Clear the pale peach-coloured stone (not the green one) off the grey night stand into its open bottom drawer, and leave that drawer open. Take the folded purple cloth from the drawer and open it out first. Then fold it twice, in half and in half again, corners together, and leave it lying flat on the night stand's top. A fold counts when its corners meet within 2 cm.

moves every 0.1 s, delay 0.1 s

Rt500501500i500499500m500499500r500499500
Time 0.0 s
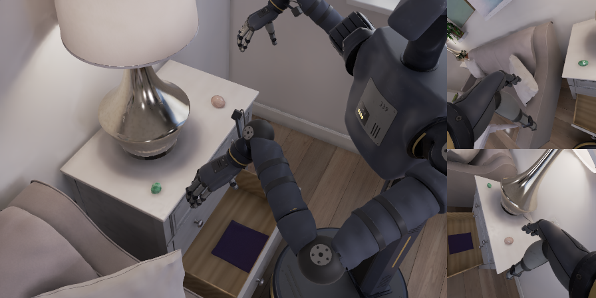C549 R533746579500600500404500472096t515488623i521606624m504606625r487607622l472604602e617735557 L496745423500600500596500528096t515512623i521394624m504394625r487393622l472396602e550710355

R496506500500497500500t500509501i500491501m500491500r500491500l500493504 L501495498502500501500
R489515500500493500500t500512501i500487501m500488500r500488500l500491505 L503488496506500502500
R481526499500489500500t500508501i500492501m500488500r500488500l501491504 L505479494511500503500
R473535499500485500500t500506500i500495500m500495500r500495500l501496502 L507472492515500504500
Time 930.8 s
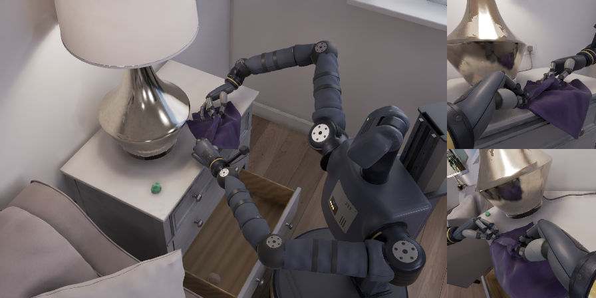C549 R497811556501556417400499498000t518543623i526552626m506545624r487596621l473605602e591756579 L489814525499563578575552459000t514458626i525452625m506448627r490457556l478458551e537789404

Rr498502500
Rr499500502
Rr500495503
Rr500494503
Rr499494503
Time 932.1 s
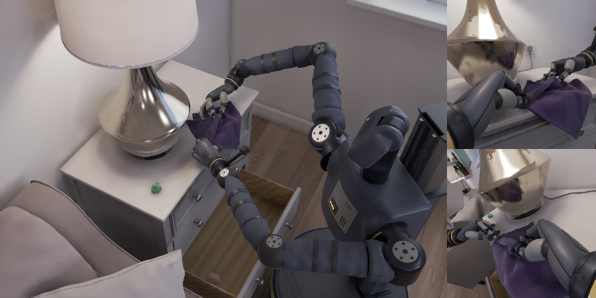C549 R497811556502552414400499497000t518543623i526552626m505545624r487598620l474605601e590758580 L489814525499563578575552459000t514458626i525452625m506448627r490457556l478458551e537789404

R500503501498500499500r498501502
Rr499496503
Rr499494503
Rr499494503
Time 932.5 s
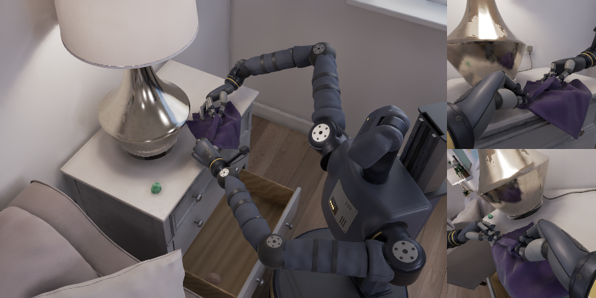C549 R497811556501550414400498498000t518543623i526552626m505545623r487598621l474605602e590758580 L489814525499563578575552459000t514458626i525452625m506448627r490457556l478458551e537789404

Rr499494503
Rr499495501
R500503499r498496499
Rr497502498
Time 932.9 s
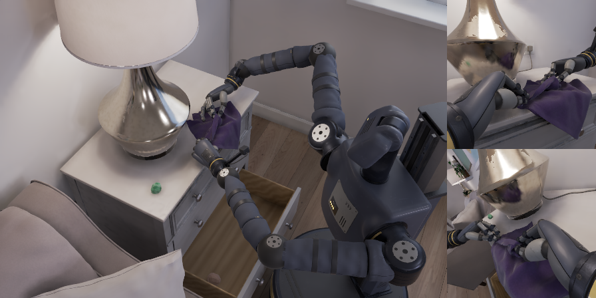C549 R497811556501551414400498498000t518543623i526552626m505545623r488594623l475605602e590758580 L489814525499563578575552459000t514458626i525452625m506448627r490457556l478458551e537789404

Rr496505497
Rr496505497
Rr496506497
Rr497506499
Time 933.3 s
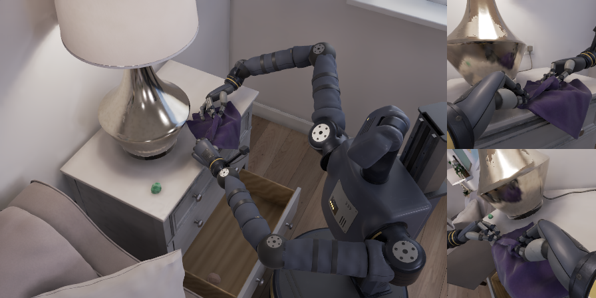C549 R497811556501550414400498497000t518543623i526552626m505545623r487597620l474605601e590758580 L489814525499563578575552459000t514458626i525452625m506448627r490457556l478458551e537789404

Rr498504501
Rr499498503
Rr500494503
Rr500494503
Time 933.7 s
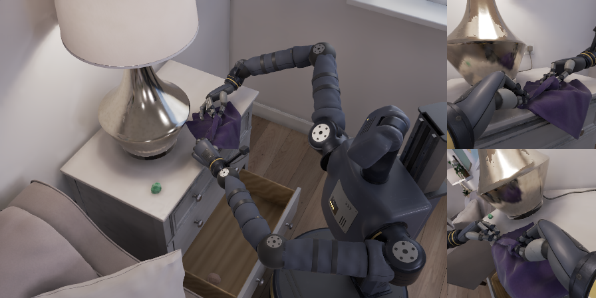C549 R497811556501551414400498498000t518543623i526552626m505545623r487599621l474605601e590758580 L489814525499563578575552459000t514458626i525452625m506448627r490457556l478458551e537789404

Rr500491503
Rr499492501
Rr498494500
Rr497501498
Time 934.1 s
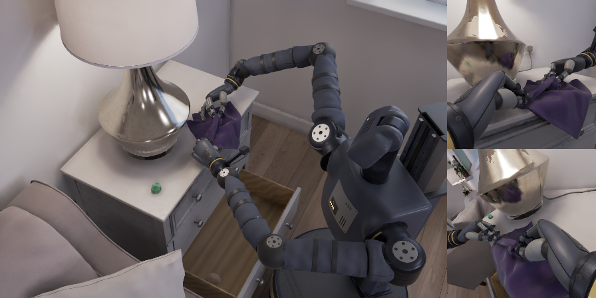C549 R497811556501550414400498498000t518543623i526552626m505545623r489593623l475605602e590758580 L489814525499563578575552459000t514458626i525452625m506448627r490457556l478458551e537789404

Rr496505497
Rr495505497
Rr495508497
Rr496509498
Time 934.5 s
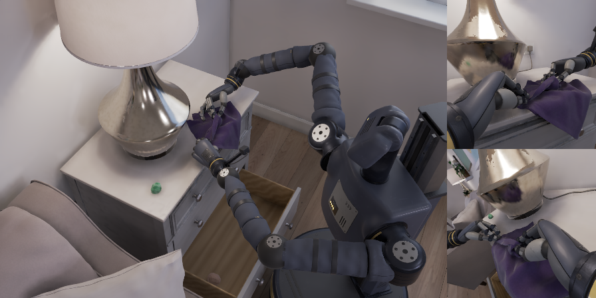C549 R497811556501550414400498497000t518543623i526552626m505545623r487595620l474605601e590758580 L489814525499563578575552459000t514458626i525452625m506448627r490457556l478458551e537789404

Rr497506500
Rr499500502
Rr500495503
Rr501494503
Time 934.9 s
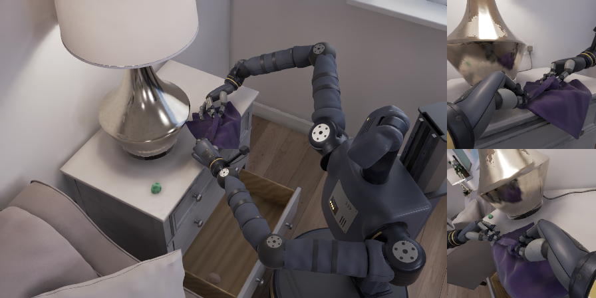C549 R497811556501550414400498497000t518543623i526552626m505545623r487600620l474605601e590758580 L489814525499563578575552459000t514458626i525452625m506448627r490457556l478458551e537789404

Rr500493503
Rr500492502
Rr499494501
Rr498496499
